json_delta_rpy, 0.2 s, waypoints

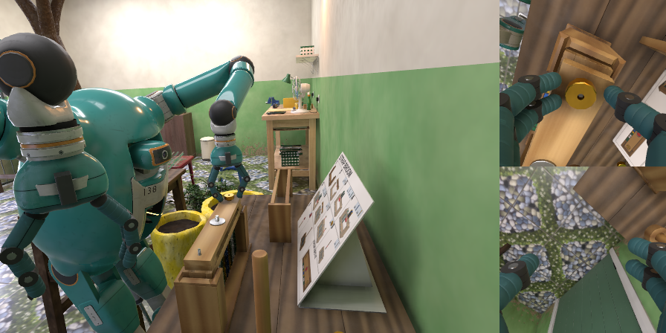R 310 -462 294, 0 0 -100, 68 74 0, 84, tips 0 -51 145, 12 50 147, -12 50 147. L 353 36 195, 0 0 -100, 92 40 0, 40, tips 0 29 146, 12 -28 147, -12 -28 146. Base. Camera 589 -726 504, -21 94 -28, 98 20 -6

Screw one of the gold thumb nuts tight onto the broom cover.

{"right": {"position": {"x": 0.1, "y": 0.0, "z": -0.1}, "grip": 0.67, "thumb": {"thumb_x": 0.0, "thumb_y": -0.2, "thumb_z": 0.0}, "index": {"index_x": 0.0, "index_y": 0.4, "index_z": -0.1}, "middle": {"middle_x": 0.0, "middle_y": 1.0, "middle_z": -0.2}}, "left": {"rotation": {"roll": 0.0, "pitch": 0.0, "yaw": 23.0}, "thumb": {"thumb_x": 0.0, "thumb_y": 0.3, "thumb_z": 0.1}, "index": {"index_x": 0.0, "index_y": -0.3, "index_z": 0.4}, "middle": {"middle_x": 0.0, "middle_y": -0.9, "middle_z": -0.2}}}
